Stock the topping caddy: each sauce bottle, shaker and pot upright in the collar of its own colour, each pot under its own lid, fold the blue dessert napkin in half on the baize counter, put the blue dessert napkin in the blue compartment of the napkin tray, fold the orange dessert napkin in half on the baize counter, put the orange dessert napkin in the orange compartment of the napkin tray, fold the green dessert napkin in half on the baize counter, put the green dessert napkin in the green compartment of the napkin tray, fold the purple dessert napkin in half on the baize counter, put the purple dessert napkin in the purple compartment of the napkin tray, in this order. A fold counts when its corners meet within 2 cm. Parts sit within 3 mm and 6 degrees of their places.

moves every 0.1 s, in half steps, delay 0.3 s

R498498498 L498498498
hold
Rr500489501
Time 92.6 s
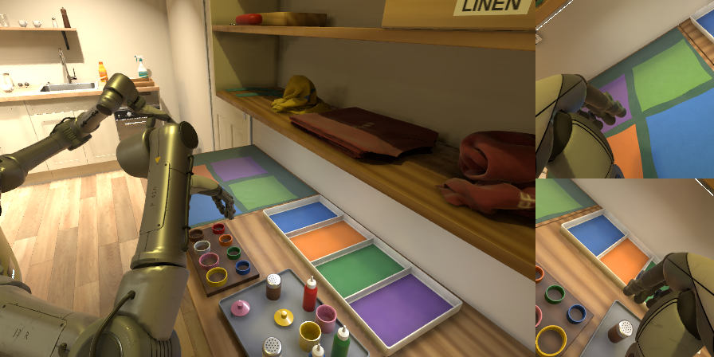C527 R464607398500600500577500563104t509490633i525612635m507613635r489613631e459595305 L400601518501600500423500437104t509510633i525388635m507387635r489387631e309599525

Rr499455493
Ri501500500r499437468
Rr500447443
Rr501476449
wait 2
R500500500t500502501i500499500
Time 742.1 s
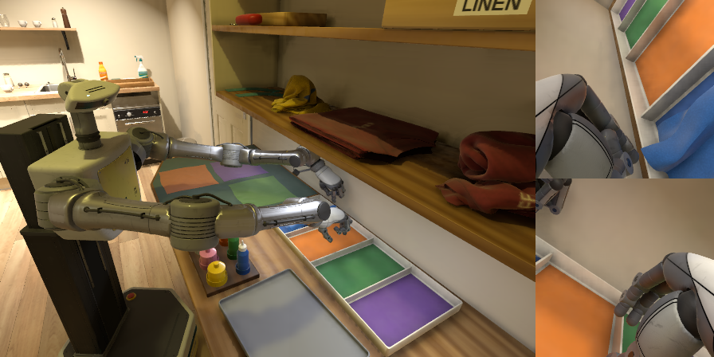C527 R562658453533593516584464540038t514523634i525578635m507578636r489543572e463594378 L573661515535593514441510580000t522453587i519451634m507453580r489456572e460631555

hold
L498498500
L498500498
L498500498
L498502498
L498502498500500498500
L498504498
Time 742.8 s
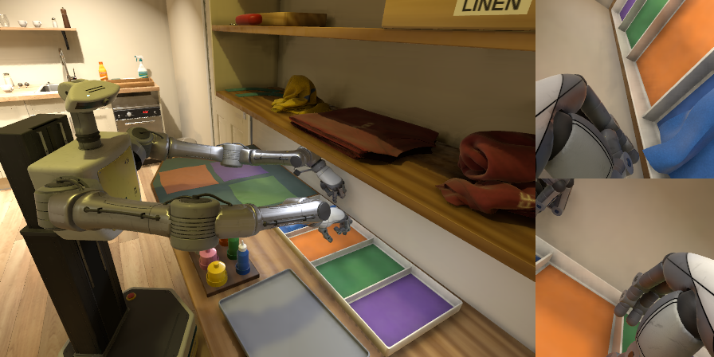C527 R562658453533593516584464540038t514523634i525578635m507578636r489543572e463594378 L573662514535593514441510580000t522453587i519451634m507453580r489456572e460631555

L498504500
L498504498
L498504498
L498504498
L498504498
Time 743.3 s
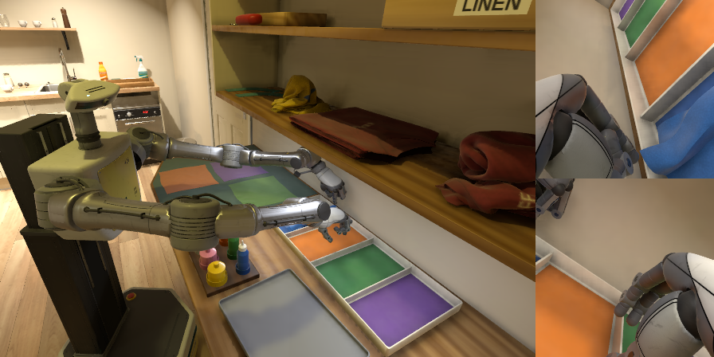C527 R562658453533593516584464540038t514523634i525578635m507578636r489543572e463594378 L573663514535592514441510580000t522453587i519451634m507453580r489456572e460632555

L498504498
L498504498
L498504498
L496498500
hold
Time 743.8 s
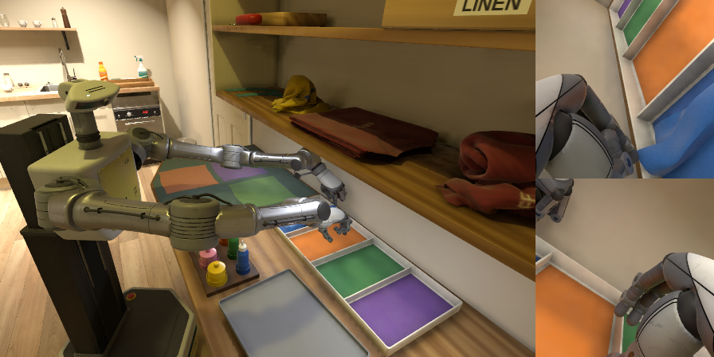C527 R562658453533593516584464540038t514523634i525578635m507578636r489543572e463594378 L574665514535592514441510580000t522453587i519451633m507453580r489456572e460633554

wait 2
Li499497501
hold
Li499496501
L500498498i499496501
L500498494
L501498492i499495502
L501498490
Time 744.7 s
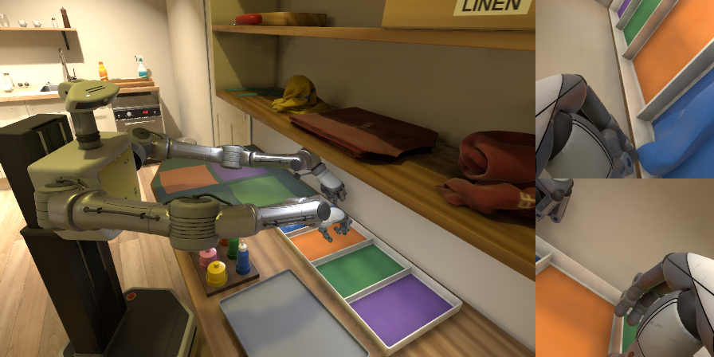C527 R562658453533593516584464540038t514523634i525578635m507578636r489543572e463594378 L574665514535592514441510580000t522453587i519450634m507453580r489456572e460633554

L501498488i499495502
L501498488i500498501
L503498488i500499500
L503498490
L501498490
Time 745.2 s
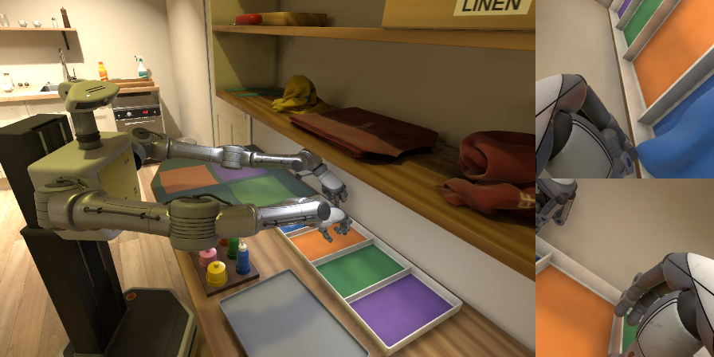C527 R562658453533593516584464540038t514523634i525578635m507578636r489543572e463594379 L575665511535592514441510580000t523452587i518447635m507453580r489456572e461632551

L499498490
Li499496501
hold
Li499495501
hold
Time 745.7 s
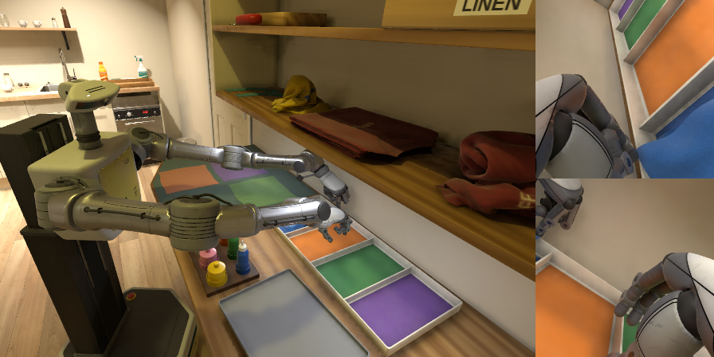C527 R562658453533593516584464540038t514523634i525578635m507578636r489543572e463594379 L576665509535592514441510580000t523452587i519450634m507453580r489456572e462631549

hold
L498498498i499494502
L498498494
L499496492
L501498492i500499500
L501498492
L499496492i500501499
L499498492i500502499
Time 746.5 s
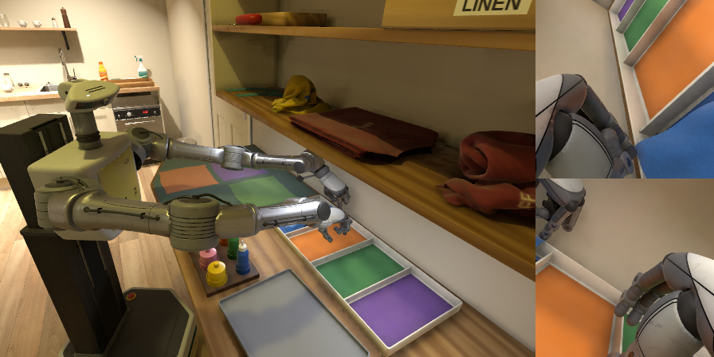C527 R562658453533593516584464540038t514523634i525578635m507578636r489543572e463594378 L576665508535592514441510580000t523452587i518444636m507453580r489456572e463631548

L500498494i500501500
Li500501500
Li500501500
L496498498i500498501
Li500499501
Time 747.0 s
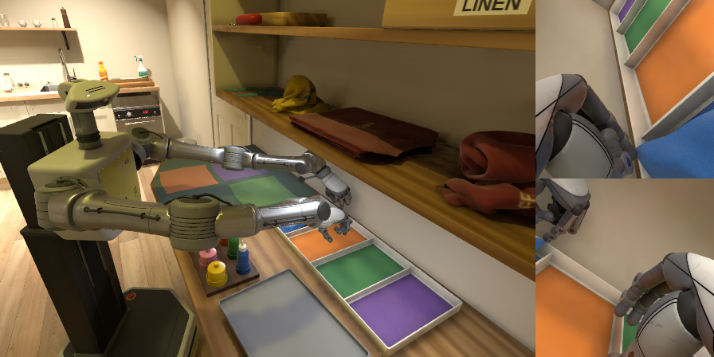C527 R562658453533593516584464540038t514523634i525578635m507578636r489543572e463594379 L577665506535592514441510580000t523452587i518447635m507453580r489456572e463630546

Li500501500
L494498498i500503499
L492498499i500503499
L490498499i500503499
L490500497
L490502497i500503499
L490502497498502498500
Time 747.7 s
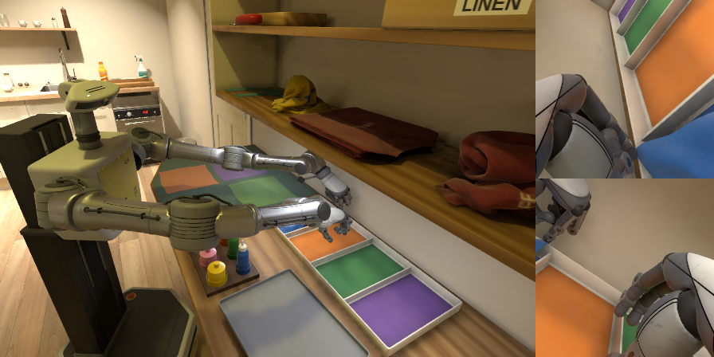C527 R562658453533593516584464540038t514523634i525578635m507578636r489543572e463594378 L577665506535592514441510580000t523452587i518447635m507453580r489456572e463631547

L490506501490504499500
L490508501486506499500
L498498500500500500500
L500498498i500501500
hold
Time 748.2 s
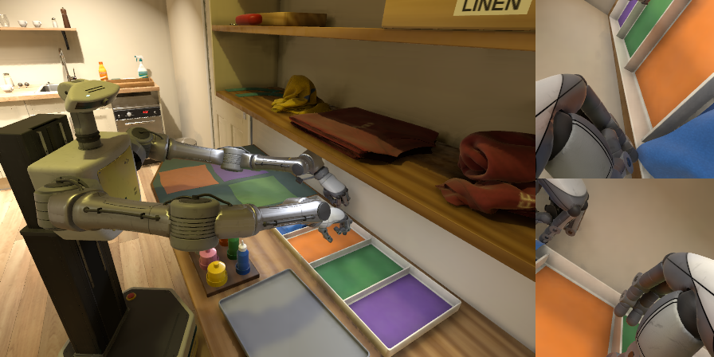C527 R562658453533593516584464540038t514523634i525578635m507578636r489543572e463594378 L575665505537592510443514581000t523452587i519449634m507453580r489456572e461634549

Li500499500
hold
hold
hold
hold
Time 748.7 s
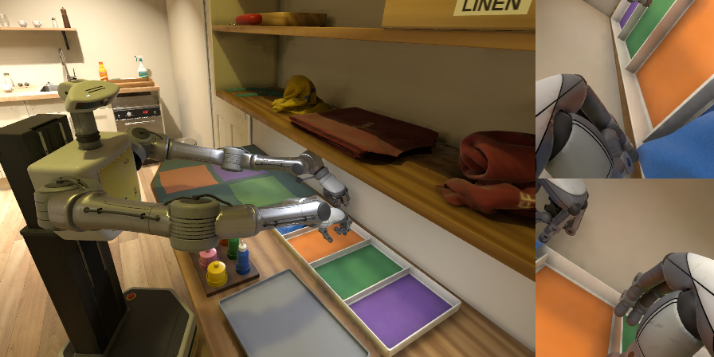C527 R562658453533593516584464540038t514523634i525578635m507578636r489543572e463594378 L575665505537592511442513581000t522452587i519451634m507453580r489456572e462633548

L498496500
L496492500i499497501
L494490496
L490490497498500500500
L486494497486504501500
L482500499472506502500
L484506499478506501500
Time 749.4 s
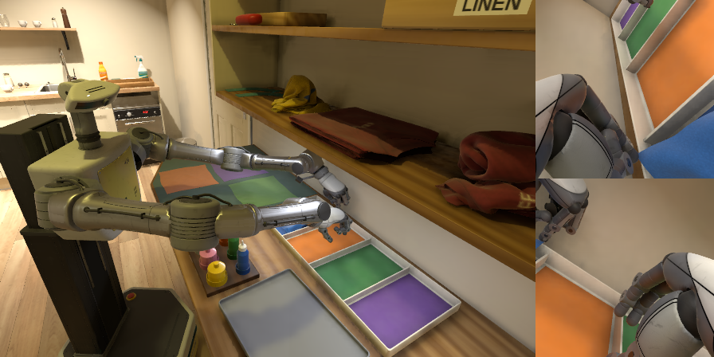C527 R562658453533593516584464540038t514523634i525578635m507578636r489543572e463594378 L575664505537592511442513581000t522452587i519450634m507453580r489456572e462633549

L488506499490502501500
L494502498
hold
hold
hold
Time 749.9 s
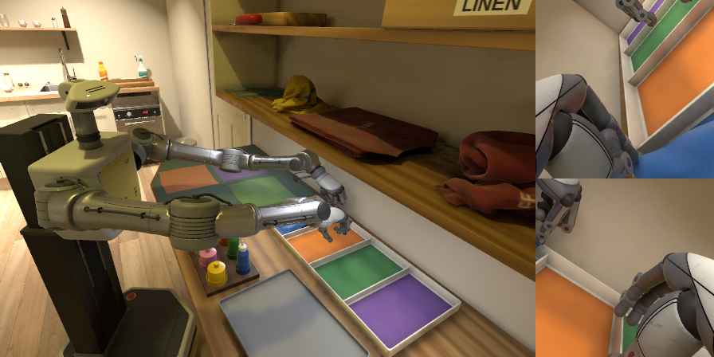C527 R562658453533593516584464540038t514523634i525578635m507578636r489543572e463594378 L572665504536593497445524580000t522452587i519450634m507453580r489456572e459637553

L496498498
L496500498
L496504498
L496506500
L496506500
L496506498
L496508498
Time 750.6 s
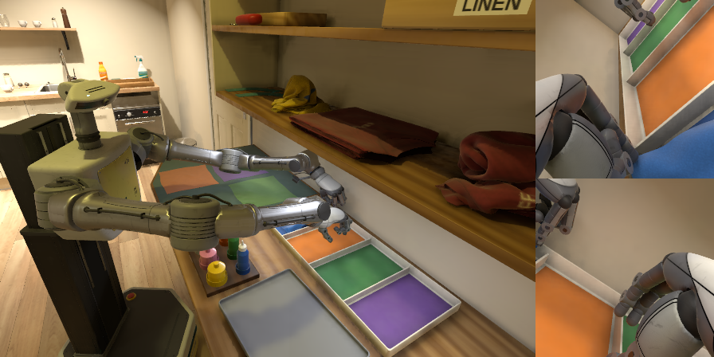C527 R562658453533593516584464540038t514523634i525578635m507578636r489543572e463594378 L572666503536593497445524580000t523452587i519450634m507453580r489456572e459637553

L496510500
L498510500
L498508500
L498508500
L496506500500502500500
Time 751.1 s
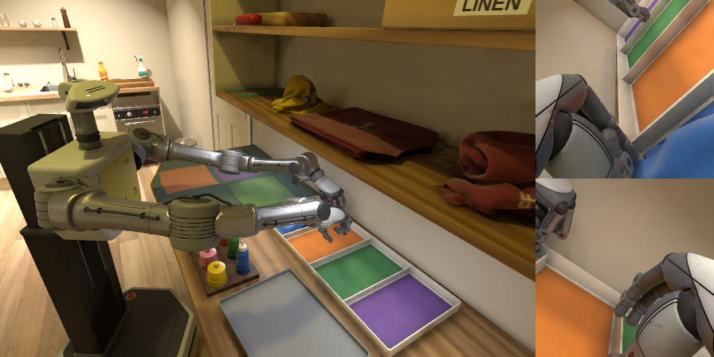C527 R562658453533593516584464540038t514523634i525578635m507578636r489543572e463594378 L572668503536593497445524580000t523452587i519450634m507453580r489456572e459639553

L496504498
hold
L496500498
hold
hold
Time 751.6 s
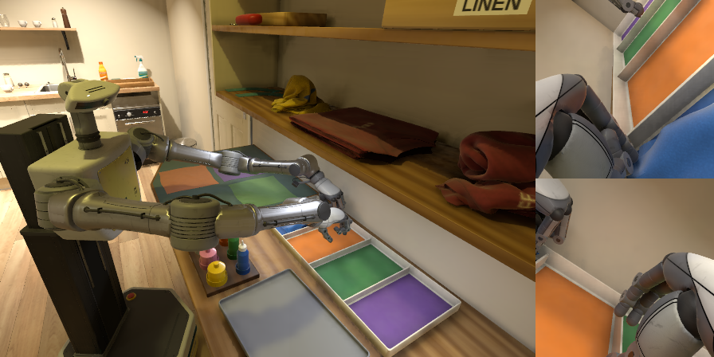C527 R562658453533593516584464540038t514523634i525578635m507578636r489543572e463594378 L572671504536593497445524580000t523452587i519450634m507453580r489456572e459639552

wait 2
L494498498
L494498496
L492498497
L492498497
L492498497
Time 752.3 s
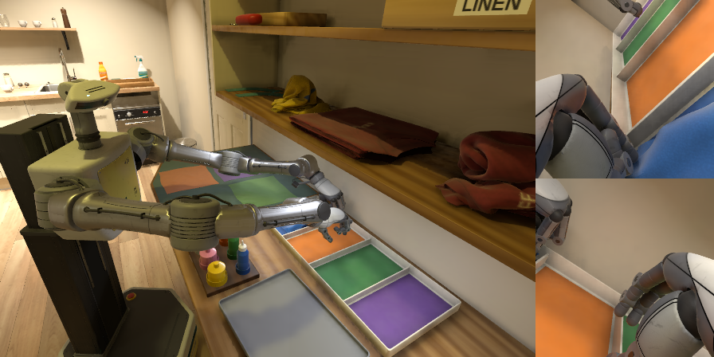C527 R562658453533593516584464540038t514523634i525578635m507578636r489543572e463594378 L571671503536593497445524580000t523452587i519450634m507453580r489456572e458640553

L492498497
L494498496
hold
L496496498
hold
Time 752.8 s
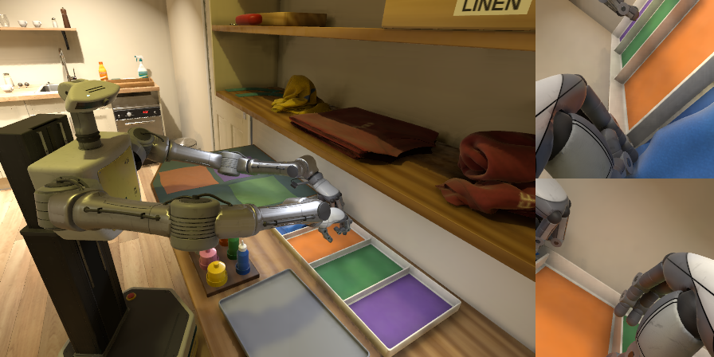C527 R562658453533593516584464540038t514523634i525578635m507578636r489543572e463594378 L570671502536593497445524580000t523452587i519450634m507453580r489456572e458641553

hold
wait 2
L498500500
hold
L496500500
L496500500
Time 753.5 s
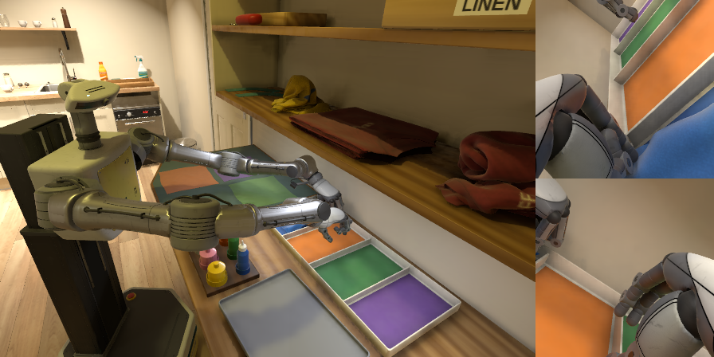C527 R562658453533593516584464540038t514523634i525578635m507578636r489543572e463594378 L570671502536593497445524580000t523452587i519450634m507453580r489456572e458641553

hold
L498500500
L498502498
hold
L496500498
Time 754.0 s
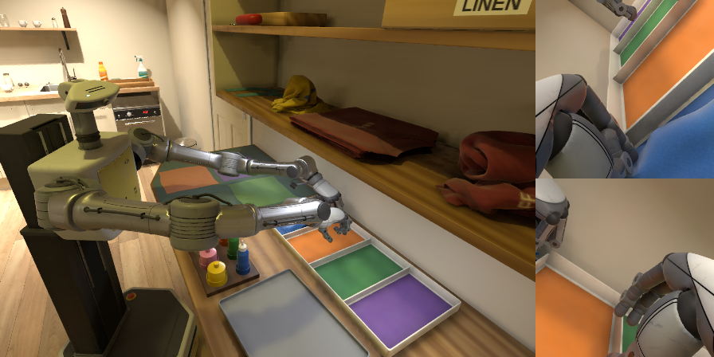C527 R562658453533593516584464540038t514523634i525578635m507578636r489543572e463594378 L570672502536593497445524580000t523452587i519450634m507453580r489456572e458641553

L496500500
L496500500
L498498500
Li500498501
hold
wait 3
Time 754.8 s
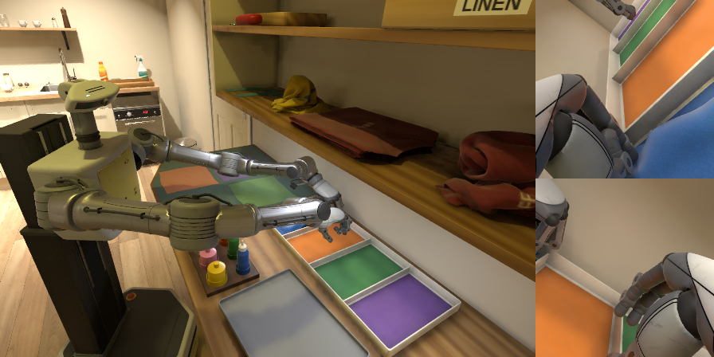C527 R562658453533593516584464540038t514523634i525578635m507578636r489543572e463594379 L570672502536593497445524580000t523452587i519449634m507453580r489456572e458641553

L496498500i499499500
L494498498
L492498499
L492498497
L490498497i500501500
L490498497i500502500
L490498499i500501500
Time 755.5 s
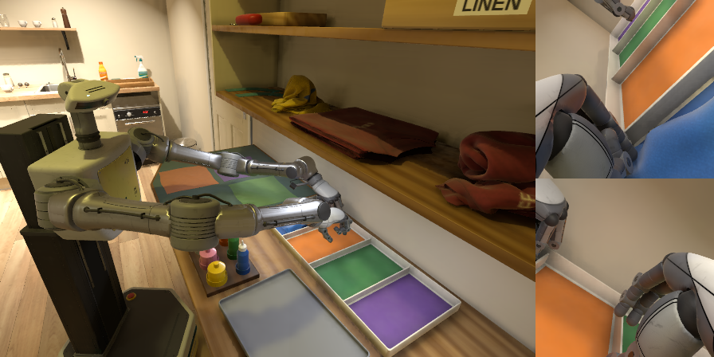C527 R562658453533593516584464540038t514523634i525578635m507578636r489543572e463594378 L569672502536593497445524580000t523452587i518447635m507453580r489456572e457642554

L492498499
L494498498i500501500
hold
L496498500
hold
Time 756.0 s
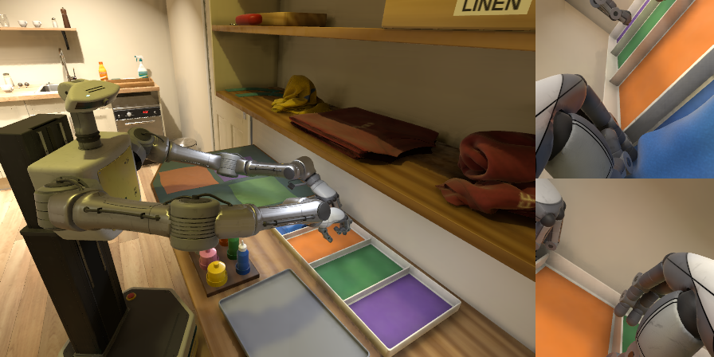C527 R562658453533593516584464540038t514523634i525578635m507578636r489543572e463594378 L567672501536593497445524580000t523452587i518448635m507453580r489456572e456643555

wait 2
L498492500
L498484500
L498476500
L496470502
L497468508500500504500
L497470514499498508500
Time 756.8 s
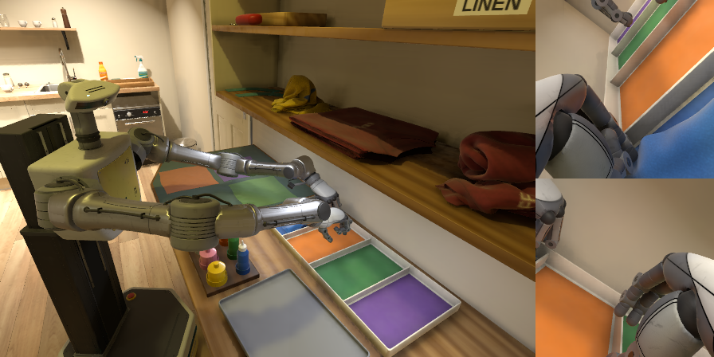C527 R562658453533593516584464540038t514523634i525578635m507578636r489543572e463594379 L567670502536593497445524580000t523452587i519448634m507453580r489456572e456642555

L494476524499498510500
L490478531499498512500
L488480535499498514500
L488482533499498516500
L488482533499498516500
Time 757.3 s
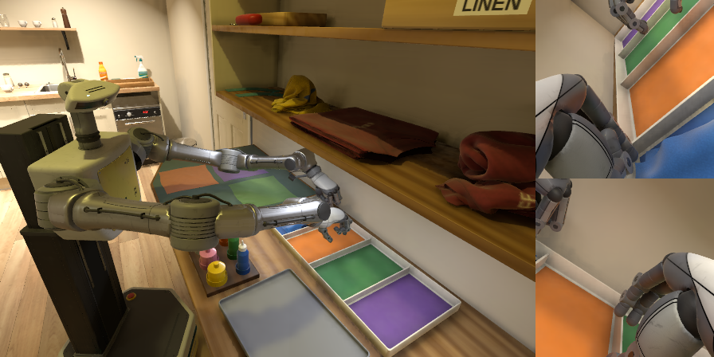C527 R562658453533593516584464540038t514523634i525578635m507578636r489543572e463594378 L566664506530595497443521580000t523452587i519449634m507453580r489456572e457637558

L488482533499498516500
L490484531499498514500
L492486525499500510500
L495490516501500508500
L495492510500500506500
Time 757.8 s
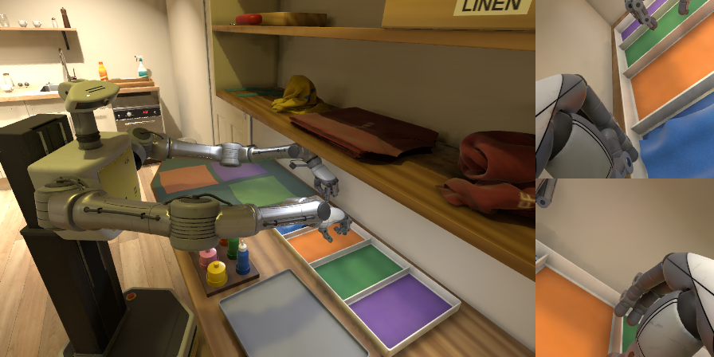C527 R562658453533593516584464540038t514523634i525578635m507578636r489543572e463594378 L563660514517598496439514578000t523452587i519449634m507453580r489456572e459631560

hold
L496496502
hold
hold
R485498509500504502500t501503500i500499500m500498500 L500498494500500498500
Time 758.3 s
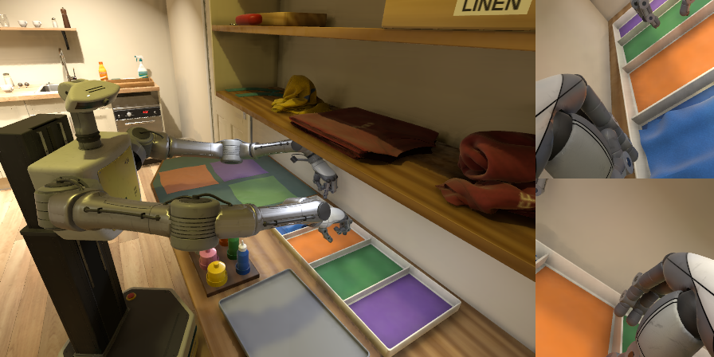C527 R562658453533593516584464540038t514523634i525578635m507578636r489543572e463594378 L562658518512599495439511578000t523452587i519449634m507453580r489456572e459629560

R475498518498510504500t501507500i500495500m500494500 L501500488498500496500
R464494528497516508500t502510500i500492500m500491500 L503502484496500494500
R456492533497520510500t502511500i500490500m500490500 L507502484493500490500
R450492537497524510500t502510500i500489500m500494500 L507502480491502489500
R450494537497526510500t501503500i500495500m500494500 L504504476491502489500
R448494539495526512500t501503500i500495500m500495500 L506506476491502489500
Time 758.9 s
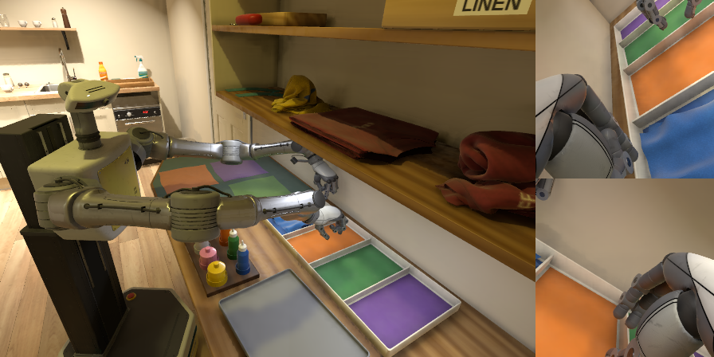C527 R557658457530595512588467534024t515531634i526572635m507570636r489543572e463588383 L564659516515599493439515578000t523452587i519449634m507453580r489456572e459630559

R449498541495526512500t500502499i500499499m500497499r500501499 L508506475491500489500
R451502541497526512500t501508498i499496499m500496498r500501498 L508506475491500489500
R453504541497526514500t500501500i500499500m500499500r500501500e506490560 L508506475493502488500
R454508539499526514500t500503499i500498500m500497499r500499500 L506508476493502488500
R454512539499526512500t500507497i499496498m500495498r500500497 L507512478493500488500
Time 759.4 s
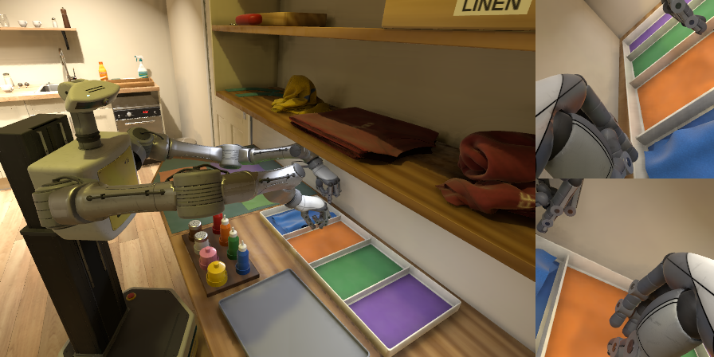C527 R544657467523597504596477513007t517539634i525563635m507562635r489543571e464581393 L567661509524596485442526577000t523452587i519449634m507453580r489456572e458636557

R454516539499526512500t500499500i500501500m500501500r500500501 L505514480494500492500
R458516537499524512500t499496502i501502501r500500501 L505514478
R462512530501522512500m500504502 L503516480
R465510524501520510500 L503516484
R473506518500514506500 L499512488
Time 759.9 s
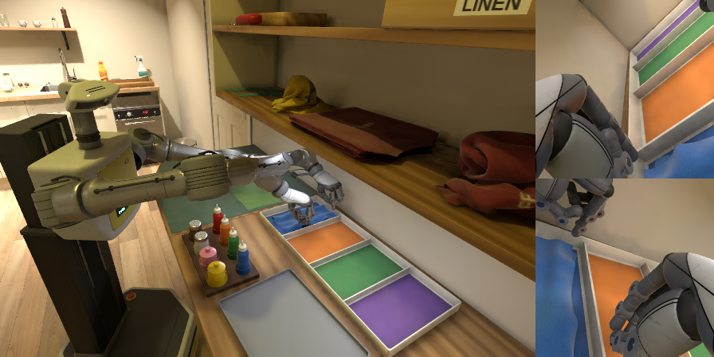C527 R532661477512599499599488490000t518544632i525560634m507559634r489544570e465581408 L570664504532593480445536576000t523452587i519449634m507453580r489456572e458640554

R481504513500508504500 L497508492
R490500505500504502500 L498502496
hold
hold
hold
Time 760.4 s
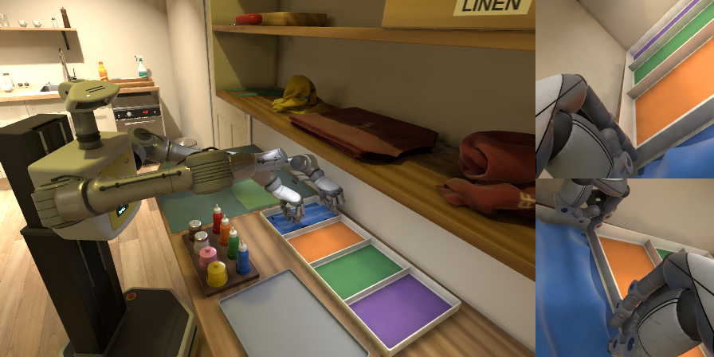C527 R525663482506600499597494477006t517540634i526562635m507562635r489543571e465582414 L570668501532593479445536576000t523452587i519449634m507453580r489456572e458641552

hold
hold
R500498496
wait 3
R498500498 L496498498
R498502498 L496500500
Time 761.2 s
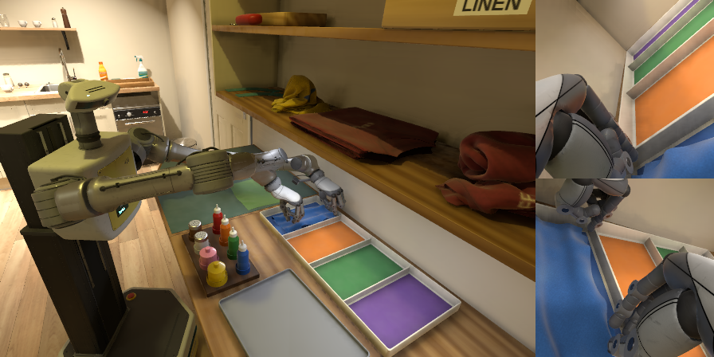C527 R525663482505600499597494477006t517540634i526562635m507562635r489543571e465582414 L571668501532593480445536576000t523452587i519449634m507453580r489456572e458641552

R498506496500502502500 L496502500
R498510496 L496504498
R500510496500500504500 L498504498
R500510496 L498504498
R500510496502500502500 L496504500
R498512496 L494504500
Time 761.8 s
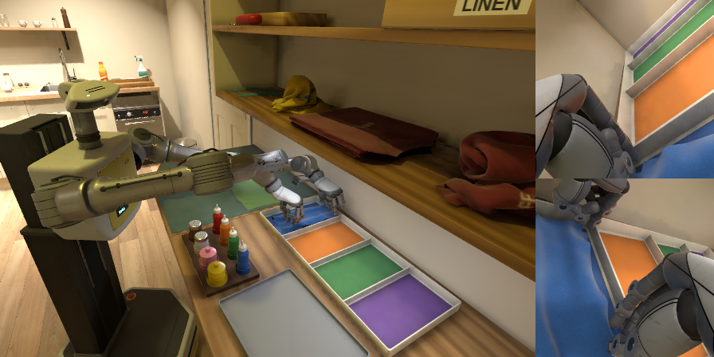C527 R525665482504600498597496476006t517540634i526562635m507562635r489543571e465584414 L570669501532593480445536576000t523452587i519449634m507453580r489456572e458641552

R498512496500500502500 L496504500
R498510498 L496504498500502498500
R498510498 L496504498
R498508498 L496504498
R498506498
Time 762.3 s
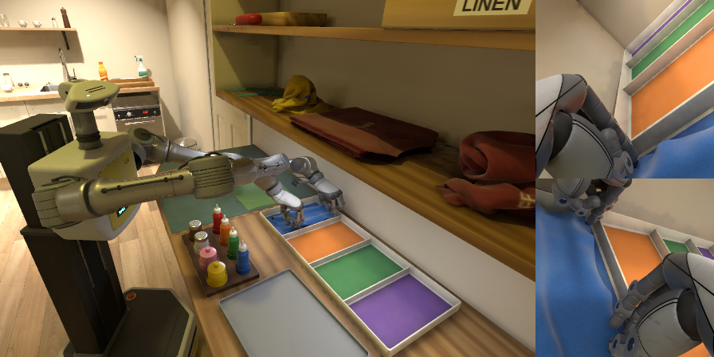C527 R526669481502600499597498477006t517540634i526562635m507562635r489543571e466586414 L570671501532592479445536576000t523452587i519449634m507453580r489456572e458642552

R498504496 L496500498
hold
hold
R498498498
hold
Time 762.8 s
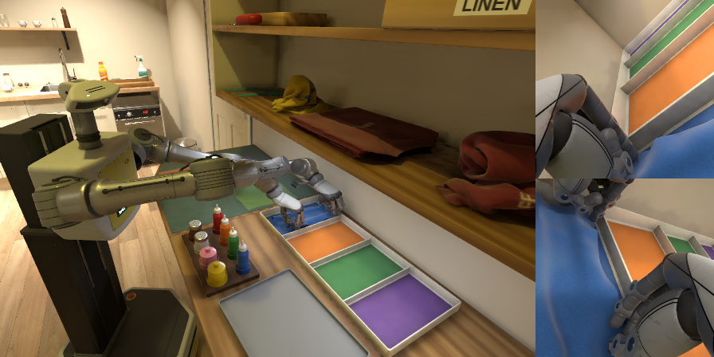C527 R526671481502600499597498477006t517540634i526562635m507562635r489543571e466587414 L570672501533592479446536576000t523452587i519449634m507453580r489456572e457643552

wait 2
L498498498
L498500498
L498500498
L498502498
hold
L496500498
L496502500
Li500499500
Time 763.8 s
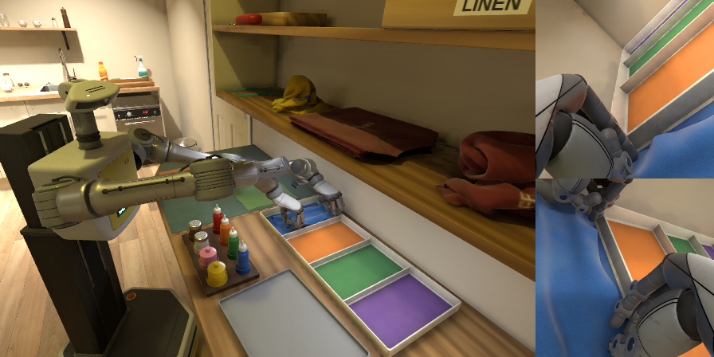C527 R526671481502600499597498477006t517540634i526562635m507562635r489543571e466587414 L570672501533592479446536576000t523452587i519449634m507453580r489456572e457643552

hold
Li500501500
Li500502500
Li500503499
Li500501500
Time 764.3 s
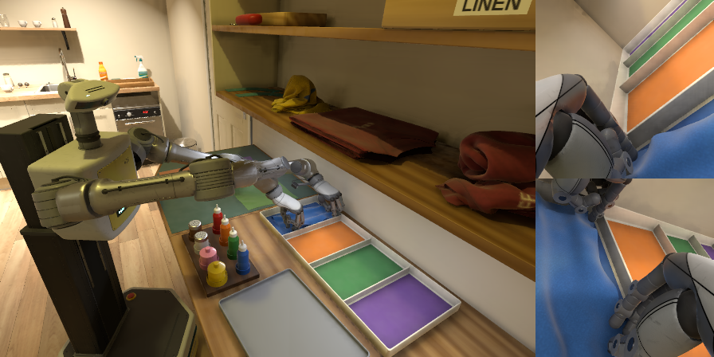C527 R526671481502600499597498477006t517540634i526562635m507562635r489543571e466587414 L570673501533592479446536576000t523452587i518448635m507453580r489456572e457643552

Li500499500
R498500498
L498502498
R498500498
R496500498 Li500501500
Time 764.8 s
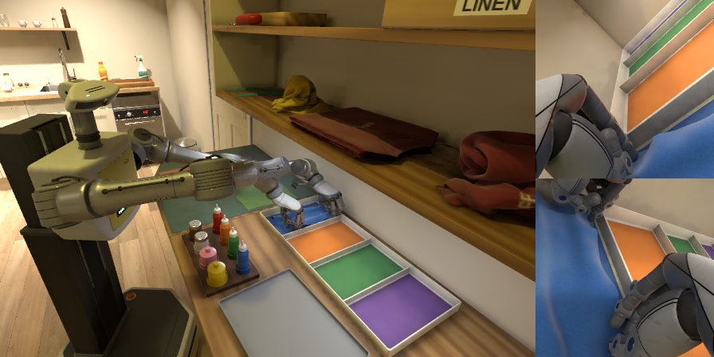C527 R526671481502600499597498477006t517540634i526562635m507562635r489543571e466587414 L570673501533592479446536576000t523452587i519448634m507453580r489456572e457643552

hold
R494502496t500499500
R492500495 L498500498
R492500493 Li500499500
R492500495i499499500
R492500495t500498500 L496502498
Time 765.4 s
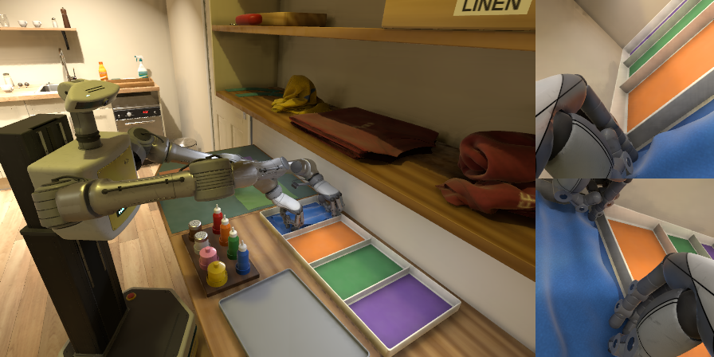C527 R525671481502600499597498477005t517541634i526562635m507562635r489543571e466587414 L570673501533592479446536576000t523452587i519449634m507453580r489456572e457643552

R492500495 Li500501500
Rt500498501 Li500501500
R496500496 Li500501500
R496500498 Li500499500
L498500498
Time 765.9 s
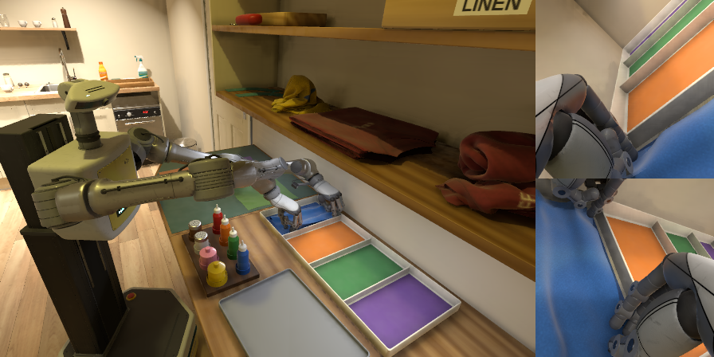C527 R523671480502600499597498477006t517539634i525561635m507562635r489543571e466586412 L570673501533592479446536576000t523452587i519448634m507453580r489456572e457643552

hold
Rt500497500 L498502498
hold
R496500498 Li499497501
R496498496i501500500
R494500496t500498501 Li499496501
